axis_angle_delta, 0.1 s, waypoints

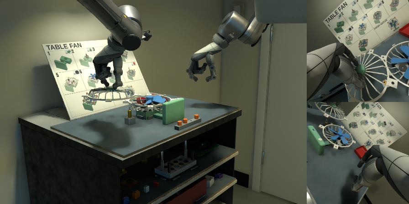R 563 -232 119, 0 0 -100, 84 54 0, 16, tips 16 28 122, 18 73 124, 7 47 80, -11 44 71. L 636 125 136, 0 0 -100, -99 -13 0, 14, tips 16 -30 122, 18 -71 124, 7 -49 69, -11 -47 61. Camera -245 675 346, 75 -62 -25, -64 -77 -2

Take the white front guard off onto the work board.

right position: 0.0 0.0 0.0; rotation: -0.61 -0.78 0.13 0.1; gripper: 1.7; thumb: 0.0 -0.1 0.0; index: 0.0 0.0 0.0; middle: 0.0 0.0 0.0; ring: 0.0 0.0 0.0
left position: 0.4 7.0 -1.5; rotation: 0.50 0.59 0.63 0.3; gripper: 0.0; thumb: 0.1 -1.1 -0.3; index: 0.2 1.1 -0.4; middle: 0.0 0.0 -0.1; ring: 0.0 0.0 0.0
